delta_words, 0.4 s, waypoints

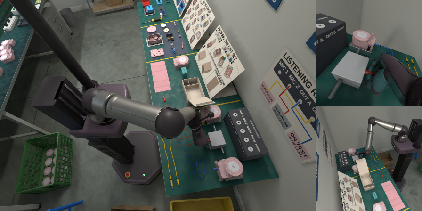R 180 956 276, 38 93 4, 10 0 -99, 2, tips 17 34 106, 19 56 108, 6 45 63, -10 43 56, -22 42 51. Base. Camera 997, -10 87 49, 99 11 0

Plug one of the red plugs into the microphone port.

R right 7 away 1 close 2t504514493i503485491m500500501r500500500l500500500
